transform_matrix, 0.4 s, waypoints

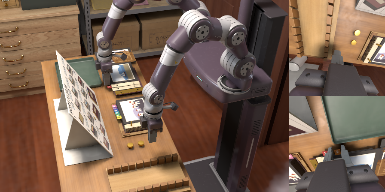R 468 -263 892, -1 0 -100, -7 -100 0, 28. L 419 246 967, -1 0 -100, -6 -100 0, 0. Base. Camera 842 1343 2129, -26 -73 -63, -95 32 2
right matrix: 0.998 -0.066 -0.005 0.468 -0.066 -0.998 0.004 -0.263 -0.006 -0.003 -1.000 0.892; gripper: 0.028
left matrix: 0.998 -0.060 -0.006 0.419 -0.060 -0.998 -0.004 0.246 -0.006 0.005 -1.000 0.967; gripper: 0.000
base: 0.000 0.000 0.000

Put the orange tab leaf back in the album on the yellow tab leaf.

right matrix: 0.998 -0.066 -0.006 0.468 -0.066 -0.998 0.004 -0.262 -0.006 -0.003 -1.000 0.892; gripper: 0.024
left gripper: 0.003
